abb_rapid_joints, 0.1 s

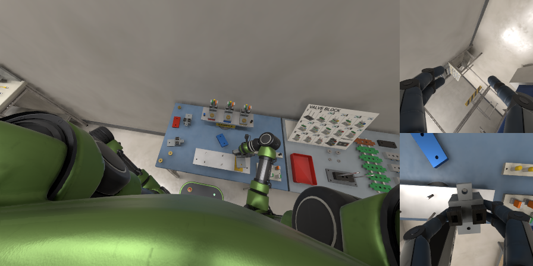R joints 8 -11 113 41 -110 84, 381 -198 152, 2 -1 -100, 16 -99 1, 50, tips 0 -33 145, 12 34 146, -12 34 146. L joints 55 -16 141 -28 -105 -30, 241 569 334, 35 74 -58, -76 -13 -64, 79, tips 0 49 146, 12 -47 147, -12 -47 147. Torso joints 833. Base. Camera 93 12 958, 43 8 -90, 19 -98 0
T_ROB_R: MoveAbsJ [8.4,-10.7,113.1,40.5,-109.9,83.5], vmax, fine, tool0;
T_ROB_R: g_MoveTo 49.8;
T_ROB_R: Set_thumb [0.0,-32.7,144.8];
T_ROB_R: Set_index [11.5,34.2,146.4];
T_ROB_R: Set_middle [-11.5,34.1,146.2];
T_ROB_L: MoveAbsJ [55.2,-16.3,140.9,-27.9,-105.1,-29.8], vmax, fine, tool0;
T_ROB_L: g_MoveTo 79.4;
T_ROB_L: Set_thumb [0.0,49.0,146.0];
T_ROB_L: Set_index [11.5,-47.5,146.9];
T_ROB_L: Set_middle [-11.5,-47.5,146.9];
Set_torso [833.3];
Set_base [0.0,0.0,0.0];

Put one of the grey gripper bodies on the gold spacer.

T_ROB_R: MoveAbsJ [10.9,-12.5,112.0,40.5,-104.7,87.1], vmax, fine, tool0;
T_ROB_R: g_MoveTo 35.2;
T_ROB_R: Set_thumb [0.0,-8.9,137.0];
T_ROB_R: Set_index [11.5,13.2,141.4];
T_ROB_R: Set_middle [-11.5,13.1,141.2];
T_ROB_L: MoveAbsJ [55.2,-16.3,140.9,-27.9,-105.0,-29.9], vmax, fine, tool0;
T_ROB_L: g_MoveTo 79.8;
T_ROB_L: Set_thumb [0.0,49.3,146.0];
T_ROB_L: Set_index [11.5,-47.8,146.9];
T_ROB_L: Set_middle [-11.5,-47.8,146.9];
Set_base [0.0,-0.1,0.0];
